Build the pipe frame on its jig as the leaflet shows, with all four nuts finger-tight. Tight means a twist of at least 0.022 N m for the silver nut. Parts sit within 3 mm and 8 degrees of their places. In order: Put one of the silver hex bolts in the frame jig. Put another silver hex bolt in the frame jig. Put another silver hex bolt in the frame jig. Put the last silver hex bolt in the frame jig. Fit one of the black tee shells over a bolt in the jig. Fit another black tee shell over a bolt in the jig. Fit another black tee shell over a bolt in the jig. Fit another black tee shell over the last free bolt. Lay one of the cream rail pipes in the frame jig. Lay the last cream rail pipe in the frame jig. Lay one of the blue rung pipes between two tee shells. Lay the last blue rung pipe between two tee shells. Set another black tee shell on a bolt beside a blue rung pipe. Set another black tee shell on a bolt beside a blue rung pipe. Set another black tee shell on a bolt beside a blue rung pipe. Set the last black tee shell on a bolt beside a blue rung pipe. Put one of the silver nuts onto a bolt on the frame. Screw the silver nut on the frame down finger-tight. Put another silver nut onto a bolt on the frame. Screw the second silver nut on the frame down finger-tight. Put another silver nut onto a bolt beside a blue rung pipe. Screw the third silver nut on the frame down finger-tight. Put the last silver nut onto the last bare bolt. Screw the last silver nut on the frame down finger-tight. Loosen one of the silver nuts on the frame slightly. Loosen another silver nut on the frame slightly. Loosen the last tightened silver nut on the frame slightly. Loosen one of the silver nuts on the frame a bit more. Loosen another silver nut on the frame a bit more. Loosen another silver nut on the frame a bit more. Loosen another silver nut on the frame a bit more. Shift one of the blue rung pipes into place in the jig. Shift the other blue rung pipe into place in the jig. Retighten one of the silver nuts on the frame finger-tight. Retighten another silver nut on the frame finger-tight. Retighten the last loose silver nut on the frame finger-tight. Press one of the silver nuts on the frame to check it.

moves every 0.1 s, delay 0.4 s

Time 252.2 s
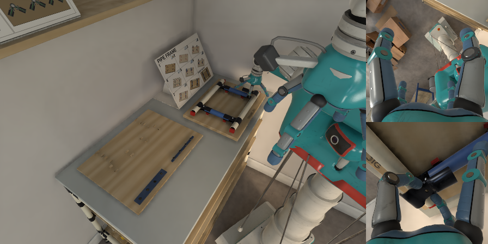C545 R594690504496600503538498592024t500481611i588500615m500518611r405500608e645641449 L545559301500600500445500583126t500573623i573500623m500427623r427500623e605539279

R501498501
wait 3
R501505500501502501500
R502511501502503503500
R502511501
R501507501
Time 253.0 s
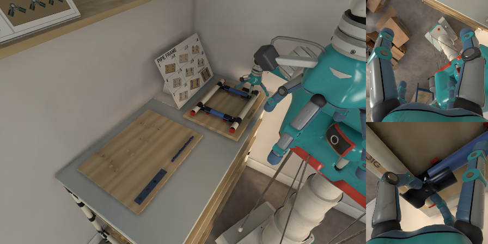C545 R594690504496600503538498592024t500481611i588500615m500518611r405500608e645641449 L545559301500600500445500583126t500573623i573500623m500427623r427500623e605539279

R500506500
R500505500
R500503500
Ri504500497
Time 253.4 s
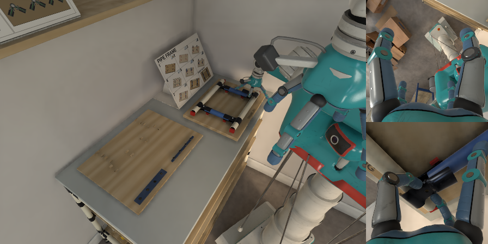C545 R595695504494600505541498591024t500481611i588500615m500518611r405500608e645643447 L545559301500600500445500583126t500573623i573500623m500427623r427500623e605539279

Ri504500497
Ri504500497
Rt500503499i501500499m500496498r498500498
Rt500501500i499500501m500499500r499500499
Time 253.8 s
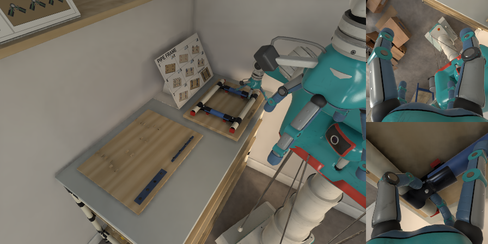C545 R595697504493600505541498591024t500481611i589500615m500518611r405500608e645643446 L545559301500600500445500583126t500573623i573500623m500427623r427500623e605539279

Rt500499500i498500502m500501500r499500500
Rt500498500m500502500r499500500
R501499501t500496500m500503500r501500500
Rt500495500m500505499r501500500
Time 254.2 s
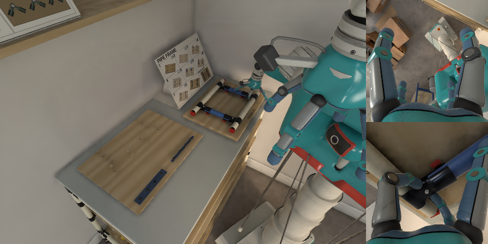C545 R595697504494600505541498591024t500481611i592500612m500518611r405500608e645643446 L545559301500600500445500583126t500573623i573500623m500427623r427500623e605539279

Rt500493500i502500498m500507500r501500500
Rt500496500r499500500
Ri505500496
Rm500502500
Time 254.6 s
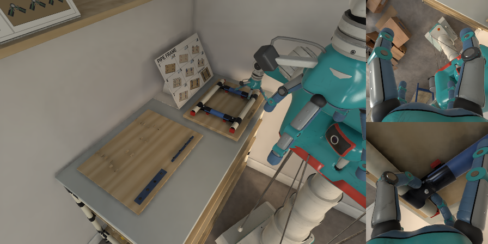C545 R595697504494600505541498591029t500477611i591500613m500520611r405500609e645643447 L545559301500600500445500583126t500573623i573500623m500427623r427500623e605539279

hold
hold
R500497500
R500490500
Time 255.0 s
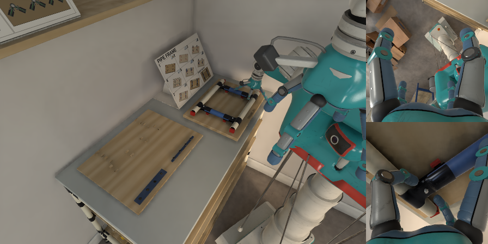C545 R595697505494600505541498591040t500472611i594500610m500526611r403500608e645643447 L545559301500600500445500583126t500573623i573500623m500427623r427500623e605539279

R500481500499500499500
R500473500497500497500
R500470500496500496500
R499474500497500497500
R499481500498500498500
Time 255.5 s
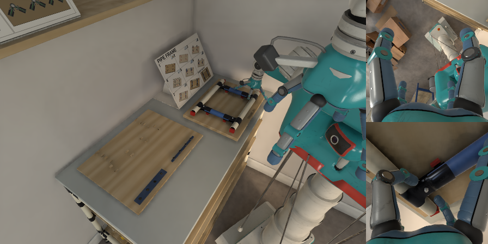C545 R595694504494600505541498591041t500472611i596500609m500527611r404500609e645642448 L545559301500600500445500583126t500573623i573500623m500427623r427500623e605539279

R500489500
hold
hold
hold
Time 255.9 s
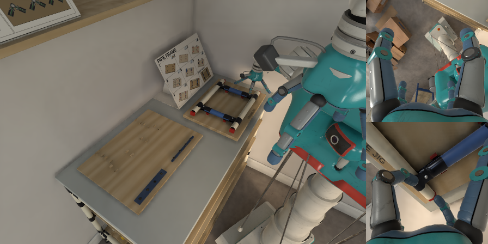C545 R595683504499600501541500591041t500473611i596500609m500527611r404500609e646637453 L545559301500600500445500583126t500573623i573500623m500427623r427500623e605539279

R489498494500491499500t500509500m500492500
R475496488500480499500t500503500m500497499
R461495482500469500500t500508496i498500502m500488494r502500501
R451494476500460500500t500503500i500500499m500495500r500500499
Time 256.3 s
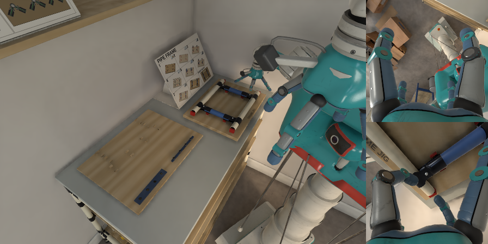C545 R595682504500600500541500591041t500473611i596500609m500527611r404500609e646637453 L545559301500600500445500583126t500573623i573500623m500427623r427500623e605539279

R446494473500456500500t500502501r499500499
R445494473499455500500t500501502i501500499m500499503
R444494472499454500500t500503501m500497501
R445494471499454501500t500504500e460499526
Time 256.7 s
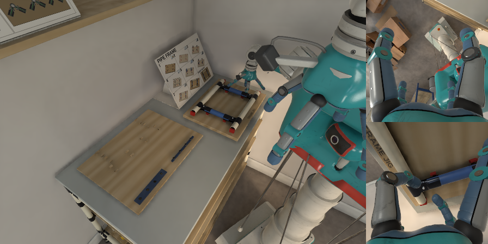C545 R579680496500600501497499600024t500480609i596500609m500518608r406500610e641636460 L545559301500600500445500583126t500573623i573500623m500427623r427500623e605539279

R446495468499453501500t500504497i501500499m500492496r502500502e456499524
R447495465500453500500t500510492i499500501m500483488r505500504e452497523
R449496461500453500500t500502499i501500499m500497498r501500501
R451498458500452500500t500498503i503500497m500506504r499500499
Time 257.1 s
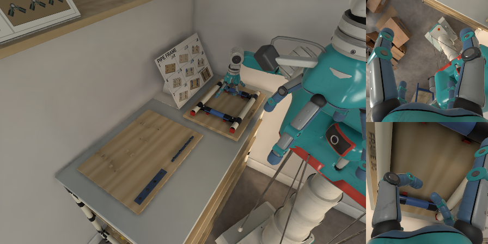C545 R555678483500600500433500574020t500483611i595500610m500516611r403500608e625635472 L545559301500600500445500583126t500573623i573500623m500427623r427500623e605539279

R454498455500452501500i503500497m500510507
R458498454499452501500i503500497
R461499452499452500500i502500498
R462501450499453500500
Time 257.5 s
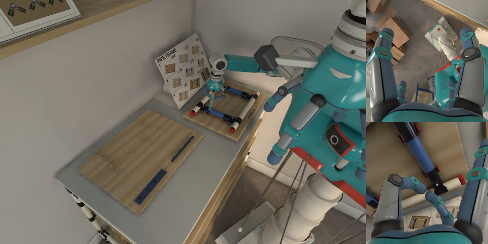C545 R532678466501600501400501510008t500487609i594500611m500509607r405500610e602633480 L545559301500600500445500583126t500573623i573500623m500427623r427500623e605539279

R465502448500453500500
R468503446500453500500e445500483
R471503445499454500500i502500498
R472502445499455500500
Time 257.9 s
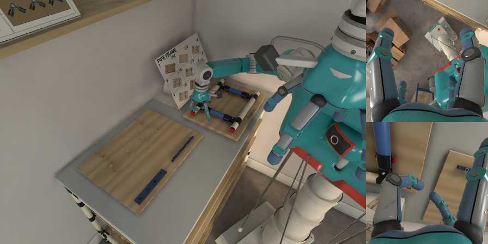C545 R514678444500600500420500440017t500485611i594500611m500515611r404500609e576630480 L545559301500600500445500583126t500573623i573500623m500427623r427500623e605539279

R472502445499455501500
R472504445499455501500i502500498
R475511449499459500500
R479518458500466500500
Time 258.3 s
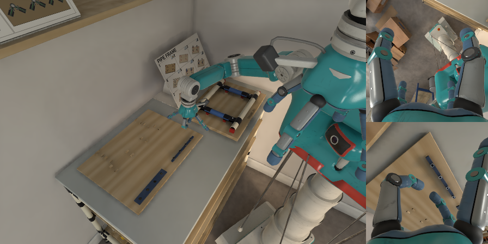C545 R501680419501600501479501402017t500484611i593500612m500515611r404500609e552630470 L545559301500600500445500583126t500573623i573500623m500427623r427500623e605539279

R488522475500479501500i504500496
R496520490499491501500
R501511498
R501503501
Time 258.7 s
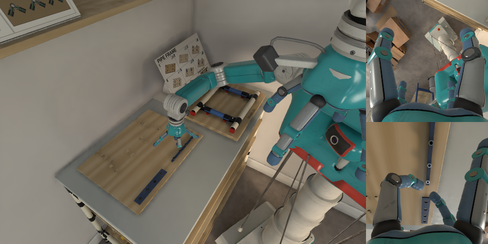C545 R490686397501600501539500408018t500484611i592500612m500515611r404500609e536633453 L545559300500600500445500583126t500573623i573500623m500427623r427500623e605539279

hold
hold
R500509499e503508495
R499520499
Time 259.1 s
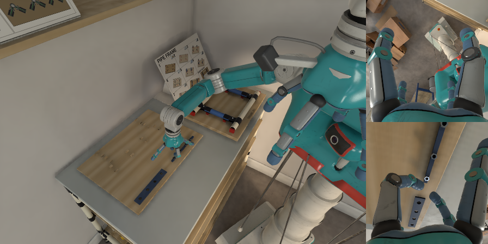C545 R489692394500600500546500411018t500484611i592500612m500515611r404500609e535636450 L545559301500600500445500583126t500573623i573500623m500427623r427500623e605539279

R499522499500501500500
R500517500
R501508500
hold
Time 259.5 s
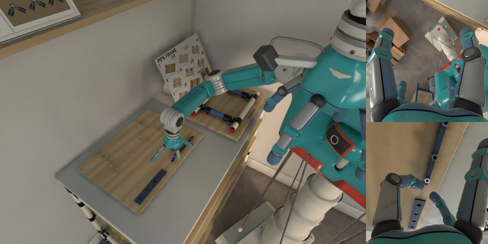C545 R489697394500600500546500411018t500484611i592500612m500515611r404500609e536638449 L545559301500600500445500583126t500573623i573500623m500427623r427500623e605539279

R501499500
hold
Rt500504500m500496500
Rt500505500m500495500
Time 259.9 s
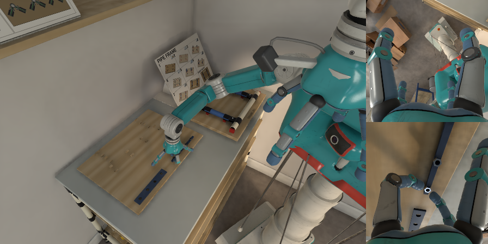C545 R489702394500600500545500411018t500484611i592500612m500515611r404500609e537640447 L545559301500600500445500583126t500573623i573500623m500427623r427500623e605539278

Rt500505500m500495500
Rt500505500m500495500
Rt500505500m500495500
Rt500501500m500497500
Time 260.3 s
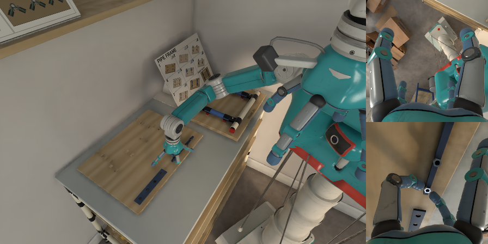C545 R489702394500600500545500411012t500487611i592500612m500513611r404500609e537640447 L545559301500600500445500583126t500573623i573500623m500427623r427500623e605539278

Rt500501498i503500497m500496497r501500501
Rt500503496i501500499m500494494r505500504
Rt500503497i498500501m500495495
Rt500504498i497500502m500494496r505500504
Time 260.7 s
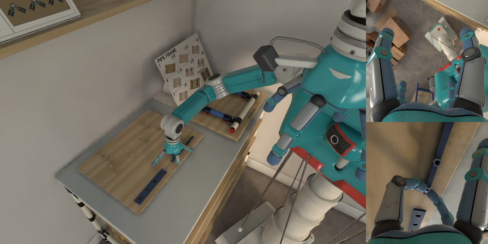C545 R489702394500600500545500411006t500491612i592500612m500510613r404500609e537640447 L545559301500600500445500583126t500573623i573500623m500427623r427500623e605539278

Ri498500502r505500504
Rr505500504
Ri501500499r506500504
Rr506500504
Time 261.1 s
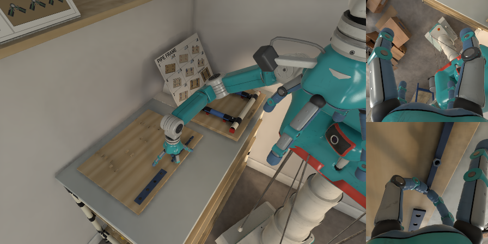C545 R489702394500600500545500411005t500491611i588500615m500509611r408500612e537640447 L545559301500600500445500583126t500573623i573500623m500427623r427500623e605539278

Ri499500501r505500503
Ri497500502r505500503
R500498500
R501495500i499500501
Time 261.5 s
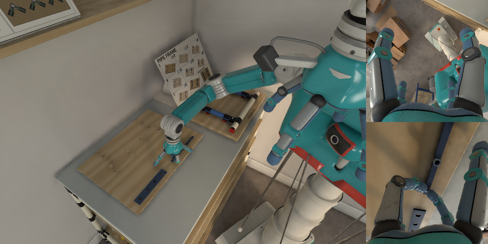C545 R489702394500600500545500411005t500491611i587500616m500509611r415500617e537640447 L545559301500600500445500583126t500573623i573500623m500427623r427500623e605539278

R501491500i499500500r502500501
R501485500
R500478500
R500467500i497500501
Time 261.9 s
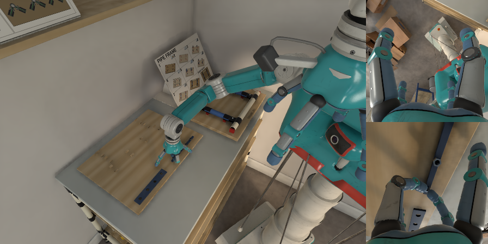C545 R489702394500600500545500411005t500491611i585500617m500509611r419500619e537640448 L545559301500600500445500583126t500573623i573500623m500427623r427500623e605539278

R500459500i496500502r501500500
R500462500
R501472501
R501485501
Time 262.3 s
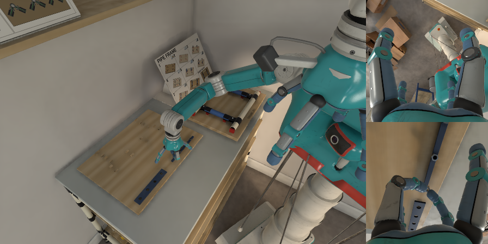C545 R489692394500600500545500411005t500491611i583500618m500509611r420500620e536637449 L545559301500600500445500583126t500573623i573500623m500427623r427500623e605539279

R500494500
hold
hold
B499500499
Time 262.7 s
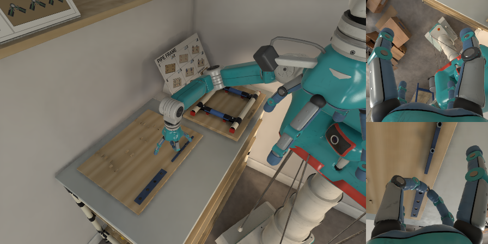C545 R489681394500600500545500411005t500491611i580500619m500509611r421500620e533632451 L545559301500600500445500583126t500573623i573500623m500427623r427500623e605539279

B490500495
B476500486
B463501478
R505497504 B456500473
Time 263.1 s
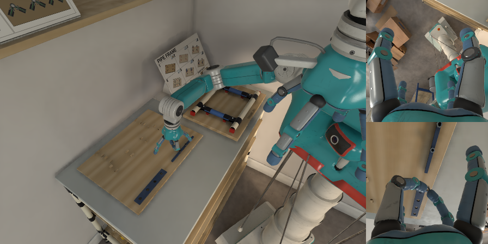C545 R489680394500600500545500411005t500491611i580500620m500509611r421500620e533632451 L545559301500600500445500583126t500573623i573500623m500427623r427500623e605539279

L503498502 B457499473
B464499473
B478499478
hold
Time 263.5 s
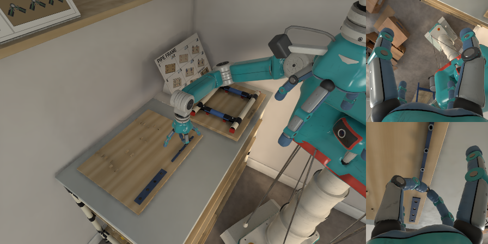C545 R504680408500600500541500409005t500491611i580500620m500509611r421500620e551632463 L556558313500600500448500586126t500573623i573500623m500427623r427500623e615539287

R498499498
hold
hold
hold
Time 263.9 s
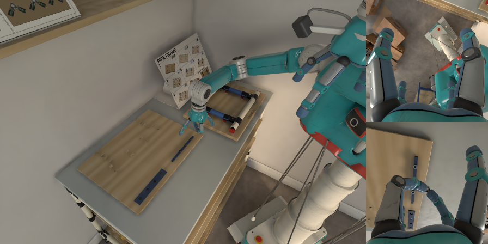C545 R515680420500600500537500407005t500491611i580500620m500509611r421500620e564632472 L563559322500600500452500588126t500573623i573500623m500427623r427500623e620539294

hold
hold
hold
hold
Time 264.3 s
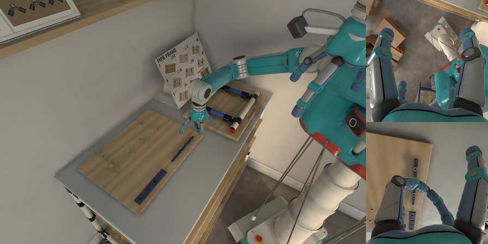C545 R515680420500600500536500407005t500491611i580500620m500509611r421500620e565632473 L562559323500600500453500588126t500573623i573500623m500427623r427500623e620539295

hold
R510498507500491500500t500506495m500492494 B500500500
R522497514500481500500t500508493i498500501m500489492r501500501 L500499500
R534495523500470500500i497500502m500488492r502500501
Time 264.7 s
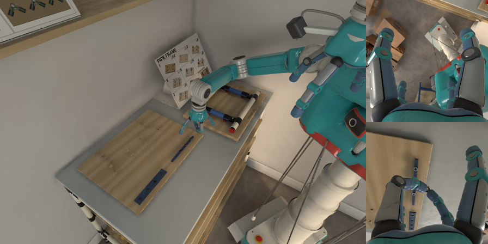C545 R515680420500600500536500407005t500491611i580500620m500509611r421500620e565632473 L562559322500600500453500588126t500573623i573500623m500427623r427500623e620539294

R544494529500462500500t500508494i497500502
R549496533500457500500i497500501r502500501
R550498534500455500500i498500501m500488491r502500501e540460537
R549500532500456500500e540460530
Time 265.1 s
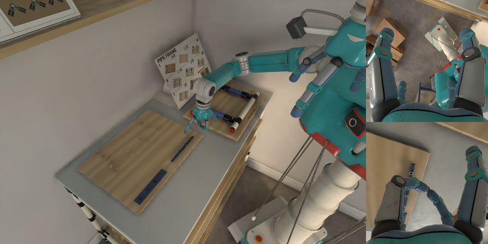C545 R523680426500600500560500420005t500491611i579500620m500510612r422500620e570627481 L562559322500600500453500588126t500573623i573500623m500427623r427500623e620539294

R547503530500458499500e543472524
R544507530500460499500e546485518
R541511529500463499500e543486514
R529514520500474500500e528489508
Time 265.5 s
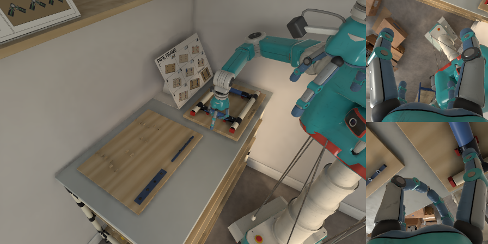C545 R545679441499600500597501474005t500492611i576500622m500510612r424500621e587610498 L562559322501600500453500588126t500573623i573500623m500427623r427500623e620539294

R515517509501487500500e506494502
R505512503i499500500m500487490e497498500
Re497498500
hold
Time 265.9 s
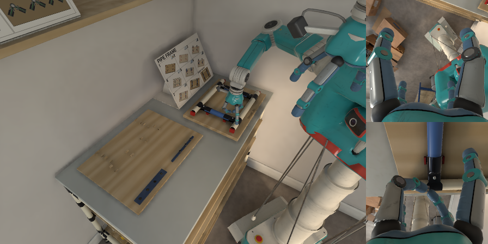C545 R561684453500600499597500526005t500492611i576500622m500510612r424500622e604604504 L562559322500600500453500588126t500573623i573500623m500427623r427500623e620539294

hold
R501499500t500507495i504500498r496500498
Ri508500496r492500496
hold
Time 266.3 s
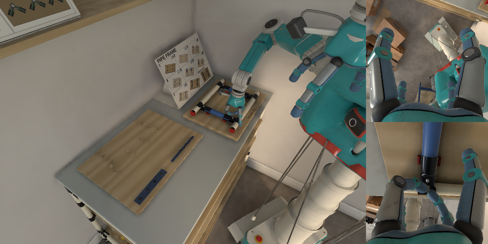C545 R562688453500600500595500530005t500492611i575500622m500510612r424500622e603603504 L562559322500600500453500588126t500573623i573500623m500427623r427500623e620539294

Ri507500496r493500496
Ri507500496r493500495
Ri507500495r493500495
Ri507500495r493500495
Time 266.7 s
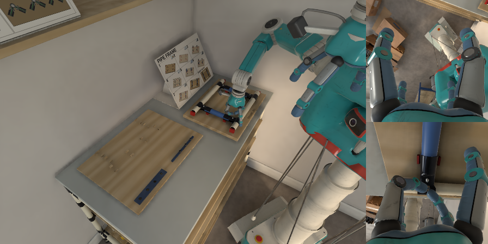C545 R562688453500600500596500530005t500491611i581500619m500509612r418500619e603603504 L562559322500600500453500588126t500573623i573500623m500427623r427500623e620539294

Ri507500495r493500495
Ri507500495r493500495
hold
hold
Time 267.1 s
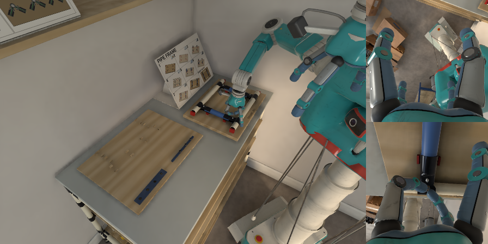C545 R562688453500600500596500529005t500491611i588500614m500509612r411500614e603603504 L562559322500600500453500588126t500573623i573500623m500427623r427500623e620539294

R501507500
R502514501
R501513501
R501508500
